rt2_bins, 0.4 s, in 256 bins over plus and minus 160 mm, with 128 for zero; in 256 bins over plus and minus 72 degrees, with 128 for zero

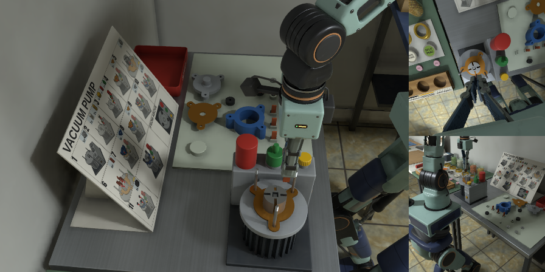R 419 143 248, -1 0 -100, -19 -98 1, 3. Base. Camera 602 641 873, -4 -68 -73, -100 9 -2

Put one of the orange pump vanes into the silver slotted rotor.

0 129 130 107 128 128 128 254 128 128 128
